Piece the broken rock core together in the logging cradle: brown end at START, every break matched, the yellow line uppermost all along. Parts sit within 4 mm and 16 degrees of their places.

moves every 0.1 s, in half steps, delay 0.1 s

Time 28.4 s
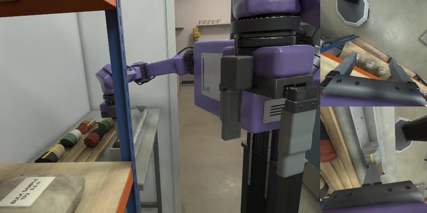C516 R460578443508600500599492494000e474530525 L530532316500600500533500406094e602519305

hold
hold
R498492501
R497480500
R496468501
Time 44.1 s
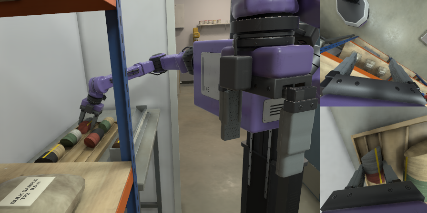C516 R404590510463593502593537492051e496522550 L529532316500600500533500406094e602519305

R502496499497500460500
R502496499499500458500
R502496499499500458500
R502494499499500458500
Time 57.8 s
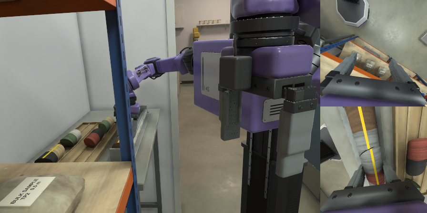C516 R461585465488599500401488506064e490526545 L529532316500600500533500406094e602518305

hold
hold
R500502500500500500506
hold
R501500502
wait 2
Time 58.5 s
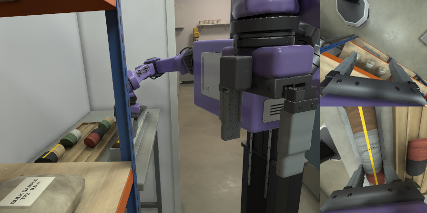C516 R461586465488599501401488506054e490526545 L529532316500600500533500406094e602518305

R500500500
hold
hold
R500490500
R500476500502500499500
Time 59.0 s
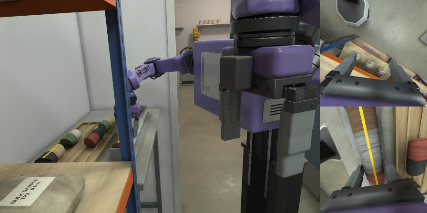C516 R461585465488599501401488506060e490526545 L529532316500600500533500406094e602518305

R500458500500500493500
R498446501499502486500
R496448501498512481500
R493458500498524481500
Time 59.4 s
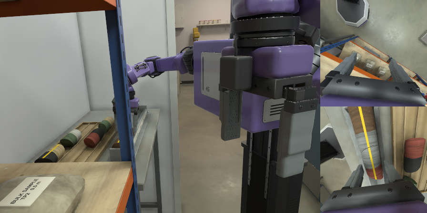C516 R461579465492600500401492507060e490525545 L529532316500600500533500406094e602518305

R491470502500536483500
R490480500500542483500
R488484501501546484500
R486486501501546484500
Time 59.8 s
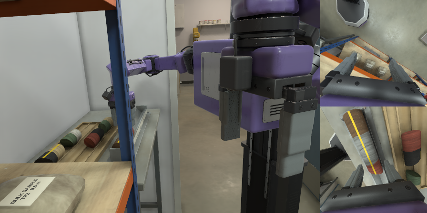C516 R460574465503600500404503529060e487522543 L529532316500600500533500406094e602518305

R486486501502546486500
R486488501504546485500e488502487
R486488501505548486500
R483488500506548485500
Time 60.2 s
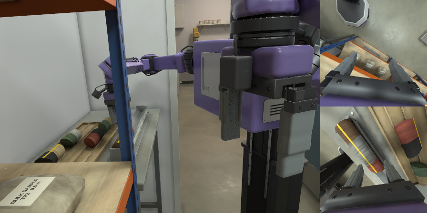C516 R458572465510599500414509550060e486522542 L529532316500600500533500406094e602518305

R481488502508548487500
R478490501508546487500
R478492501509546488500
R477492503509546488500
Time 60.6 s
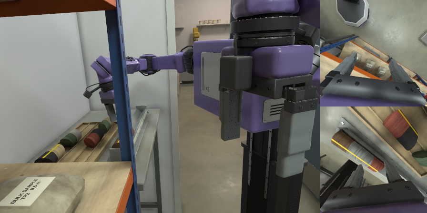C516 R455570465518598499431513571060e484521540 L529532316500600500533500406094e602518305

R475494504510546490500
R472494503508548491500
R474496502510548493500
R472496503511548494500
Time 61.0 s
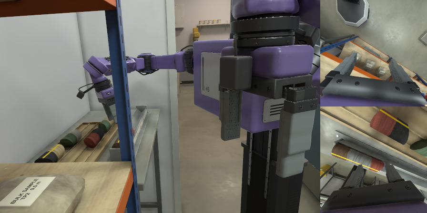C516 R450569466524597499455512589060e481520537 L529532316500600500533500406094e602518305

R472498503512546496500
R471498505513546498500e489500486
R471500502513546500500
R471502502513548500500
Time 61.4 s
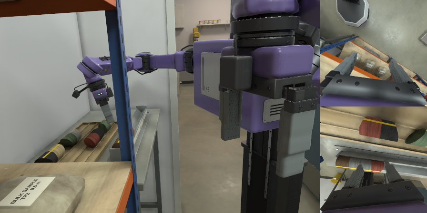C516 R446569466526597499480507598060e480519535 L529532316500600500533500406094e602518305

R471502502513548500500
R472502503513548500500
R472502503513548500500
R472502503513548500500
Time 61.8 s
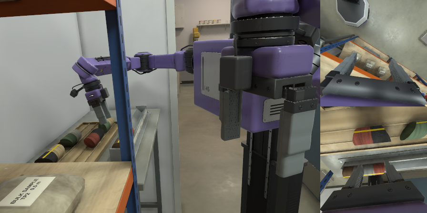C516 R441569467526597499506499600060e478518534 L529532316500600500533500406094e602518305

R472504503513548500500
R471506502512546499500
R471508502512546499500
R471508502513548500500
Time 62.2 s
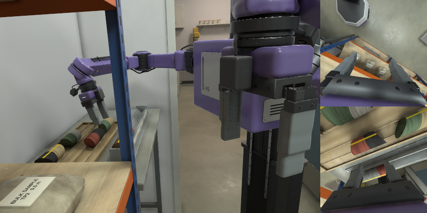C516 R437570467526597499532492594060e477517531 L529532316500600500533500406094e602518305

R472508503513548500500e492502486
R474510502513548500500
R474512502513546500500
R474512502513546500500
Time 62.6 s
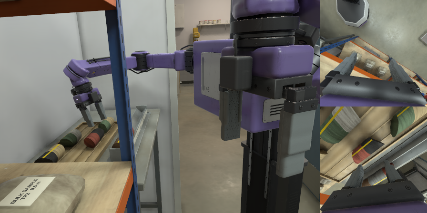C516 R433572467526597499553487584060e476517530 L529532316500600500533500406094e602519305

R477512503513546500500
R480512503513548500500
R483514500513548500500
R484514502513548500500
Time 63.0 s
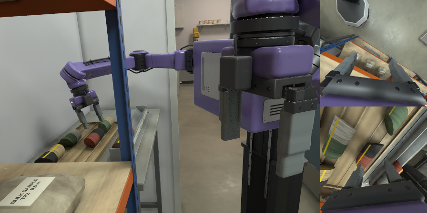C516 R429574468526597499573481566060e474516528 L529532316500600500533500406094e602518305

R486514501513548500500
R487516502512548499500e494502492
R487516502512546499500e497504492
R490518503512548499500e495506494
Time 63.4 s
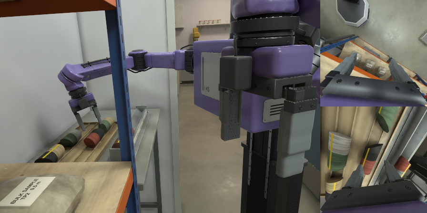C516 R427576468526597499587477543060e473515526 L529532316500600500533500406094e602518305

R491518502513548500500
R491520502513548500500
R493520500513546500500
R494520499513546500500
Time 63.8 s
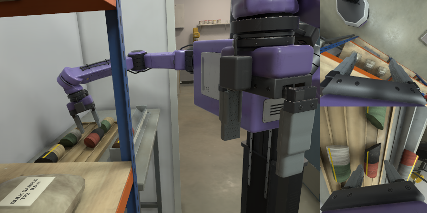C516 R425580468526597499596475513060e473516525 L529532316500600500533500406094e602518305

R497522500510540500500
R497526500507532500500
R498530501
R501532502503510500500
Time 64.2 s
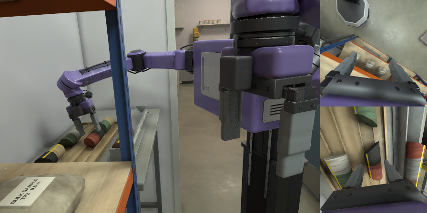C516 R424583468526597498596474495060e472515524 L529532316500600500533500406094e602518305

R503526500
R504518499
R503510500
hold
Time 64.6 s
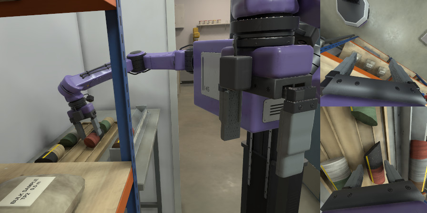C516 R425587468526597499596474492060e472517524 L529532316500600500533500406094e602518305

R501502502
hold
hold
R504504499
R507510500
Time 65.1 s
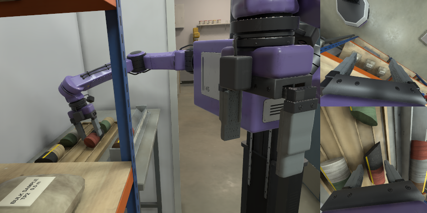C516 R425587468526597499596474492060e472517524 L529532316500600500533500406094e602518305

R509516498
R509518498
R509516498
R507512500
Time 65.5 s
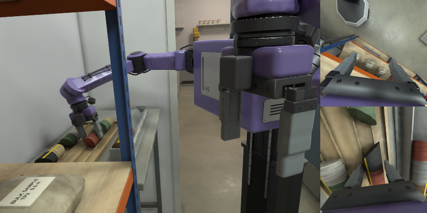C516 R426590468526597499596474492060e472517524 L529532316500600500533500406094e602518305

R503508500
hold
R500502500
hold
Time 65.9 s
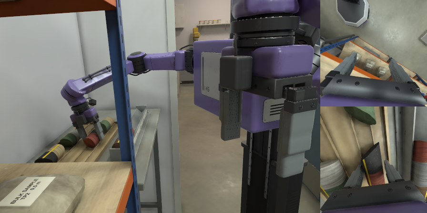C516 R427591468526597499596474492060e473518524 L529532316500600500533500406094e602518305

R500500500500500500484
Re501508502
hold
hold
hold
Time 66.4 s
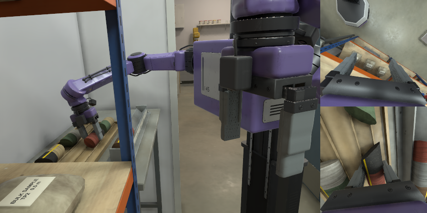C516 R427591468526597499596474492051e473519524 L529532316500600500533500406094e602519305

hold
R500498500500500500490
R500496500501500502500
R498496501501500514500
R497496500502500529500
R497496500503500540500
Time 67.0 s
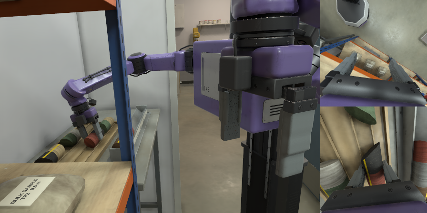C516 R427591468524597499597476492051e473519525 L529532316500600500533500406094e602519305

R497494500502500546500
R497494500502500546500
R497494500502498546500
R497496500502498546500
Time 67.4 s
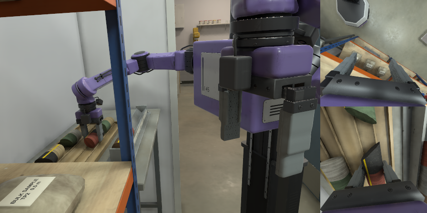C516 R426591468501600501600499491051e477518532 L529532316500600500533500406094e602519305

R499496498501498544500
R499498498500500533500
R502500499
hold
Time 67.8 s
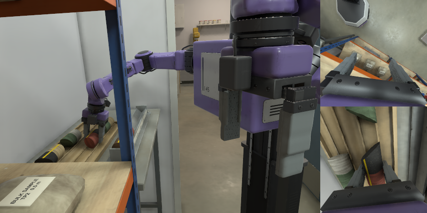C516 R425591468477597502597523492051e481518537 L529532316500600500533500406094e602519305

hold
hold
hold
R502500499498500501514
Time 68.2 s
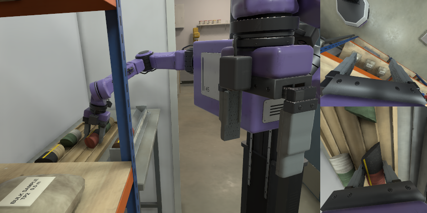C516 R425591468474596503596526492051e481518537 L529532316500600500533500406094e602519305

R500500500498500501509
R500500500499500498500
R501502502499500486500e496504495
R503502500498500471500
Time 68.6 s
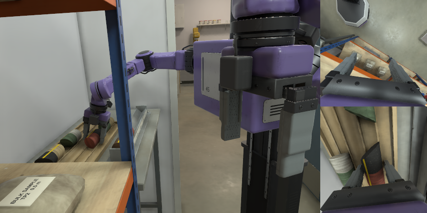C516 R425591468474597502596526492060e481518537 L529532316500600500533500406094e602519305

R503502500497500460500
R503500500498500454500
R503498500498500454500
R504498499498500454497
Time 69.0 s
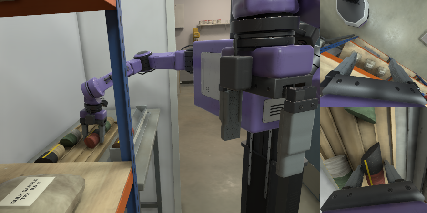C516 R426592468491600501599509492060e479518534 L529532316500600500533500406094e602519305

R504498499497500452500
R504498499496500455500
R502498499497500467500e479510463
R502498499500500480500
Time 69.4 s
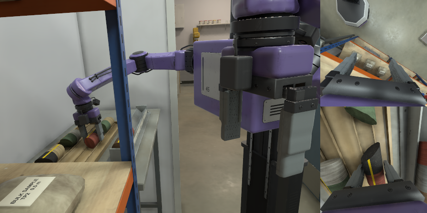C516 R426591468520598499598480492057e473518526 L529532316500600500533500406094e602519305

hold
hold
hold
hold
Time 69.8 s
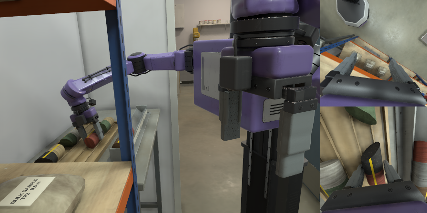C516 R427591468526597499596474492057e473519524 L529532316500600500533500406094e602518305

R500500500500500500487
hold
hold
hold
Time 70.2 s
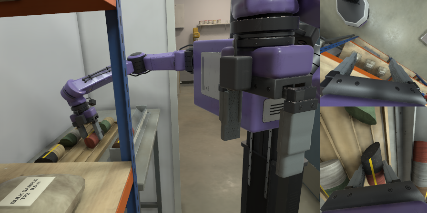C516 R427591468526597499596474492051e472519524 L529532316500600500533500406094e602518305

hold
R500494500500500500490
R500486500
R500470500
R503454500500500503500
R512440506499498506500
R521430511500498510500
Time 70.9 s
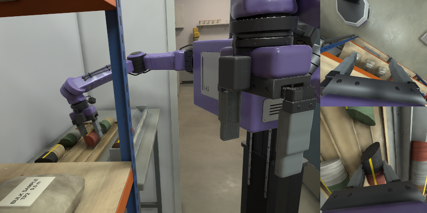C516 R427588468526597499596474492051e473517525 L529532316500600500533500406094e602518305

R534432522500500513500
R545438529500500517500
R555452536500500517500e554490572
R560462540500500517500e559500571
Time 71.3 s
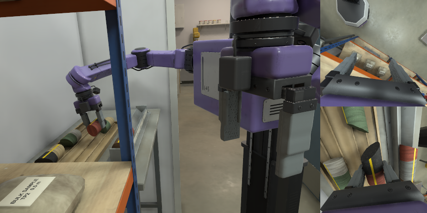C516 R432577471517599499598483492051e480512535 L529532316500600500533500406094e602518305

R565472543501500514500
R568480544501500514500
R569486545501498514500
R571494544502498513500
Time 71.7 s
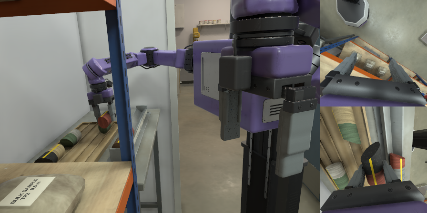C516 R442573478508600499599492492051e491513546 L529532316500600500533500406094e602518305

R571500544501500512500
R573508543502500509500
R572516538
R569526535
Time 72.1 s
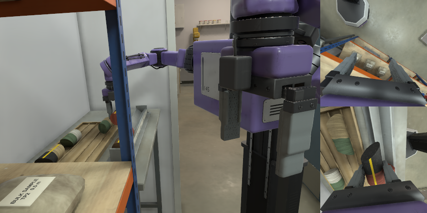C516 R452573484502600500600498493051e500515553 L529532316500600500533500406094e602518305

R557536525
R544542515
R532544503
R515534496
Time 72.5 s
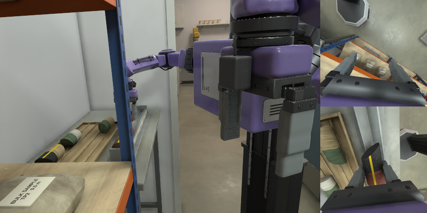C516 R462579489501600500600499492050e510518558 L529532316500600500533500406094e602519305

R505522494
R501514494
hold
hold
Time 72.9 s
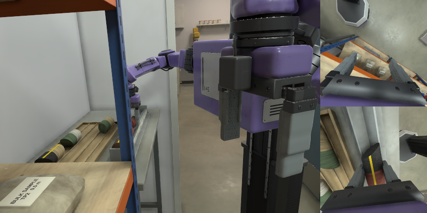C516 R463583488501600500600499493051e509518557 L529532316500600500533500406094e602519305

hold
hold
R500500497498498501500
R500502497500498503500
hold
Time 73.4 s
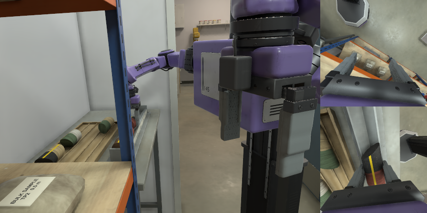C516 R463584488501600501600499493051e509518557 L529532316500600500533500406094e602518305

R502502499
R502504499
R502504499
R502506499
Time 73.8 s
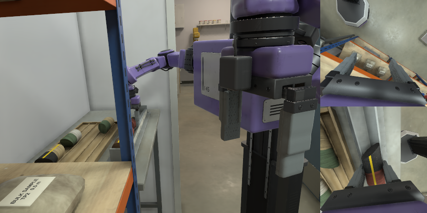C516 R463584488500600501600500494051e508518557 L529532316500600500533500406094e602518305

R502508499
R503508498
R501496502500500500500
R501496502499500498500
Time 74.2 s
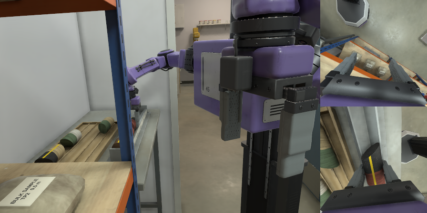C516 R463585487499600502600501494051e508518557 L530532316500600500533500406094e602519305

hold
hold
hold
hold
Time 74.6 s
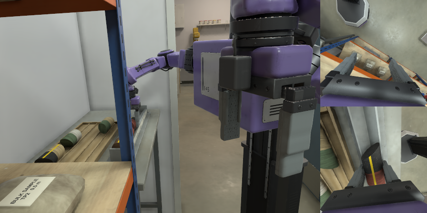C516 R463585488500600501600500494051e508518557 L529532316500600500533500406094e602519305

R502498499497502500508
R502498499496504501500
R502500499
R504502499497502500500
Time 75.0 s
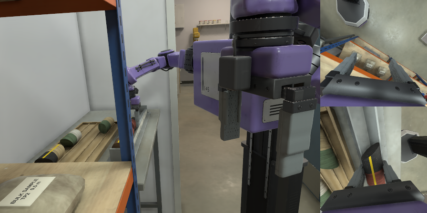C516 R463585488500600500600500494051e509518557 L529532316500600500533500406094e602518305

R504502499
R504506499
R502504499
hold
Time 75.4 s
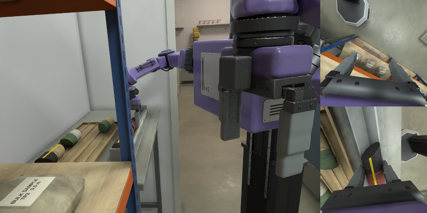C516 R463586487500600499600500493051e509518557 L529532316500600500533500406094e602518305

R502502499
hold
hold
hold
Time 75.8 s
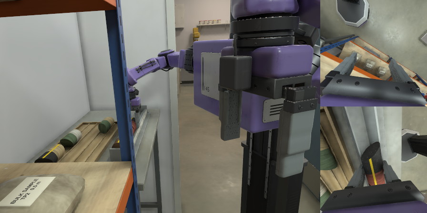C516 R463586487500600499600500493051e509518557 L529532316500600500533500406094e602518305

hold
R502500499500502500490
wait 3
R500500497
hold
R501500494
R501500492
